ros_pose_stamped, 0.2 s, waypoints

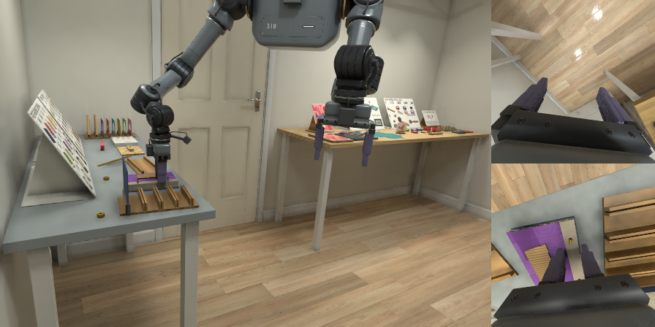R 402 -342 41, 0 0 -100, 75 67 0, 32. L 565 234 227, 0 0 -100, 0 100 0, 94. Base. Camera 1318 237 397, -92 -28 -27, -31 95 6
right_pose: {position: {x: 0.4023, y: -0.3419, z: 0.0408}, orientation: {x: 0.409, y: 0.913, z: 0.000, w: 0.001}}
right_gripper: {position: 0.0320}
left_pose: {position: {x: 0.5651, y: 0.2343, z: 0.2270}, orientation: {x: 0.000, y: 1.000, z: 0.000, w: 0.000}}
left_gripper: {position: 0.0940}
base: {forward: 0.0000, left: 0.0000, turn_left: 0.000}

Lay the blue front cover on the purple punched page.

right_pose: {position: {x: 0.4039, y: -0.3442, z: 0.0540}, orientation: {x: 0.404, y: 0.915, z: 0.000, w: 0.000}}
left_pose: {position: {x: 0.5650, y: 0.2341, z: 0.2269}, orientation: {x: 0.000, y: 1.000, z: 0.000, w: 0.000}}
base: {forward: 0.0000, left: 0.0001, turn_left: 0.000}
